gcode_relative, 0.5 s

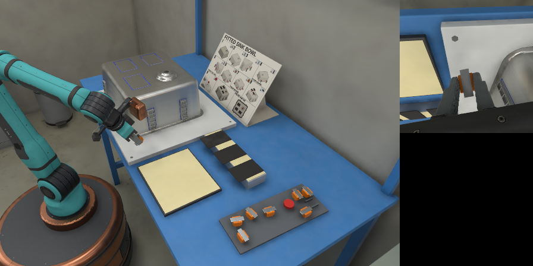R 306 -320 68, 49 -3 -87, 4 100 -1, 23. Base. Camera -126 -1105 794, 55 56 -63, 71 -70 0

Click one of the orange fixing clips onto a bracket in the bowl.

G91 G1 X-12.2 Y114.5 Z0.1 A-0.9 B-13.8 C-7.0 S0.4
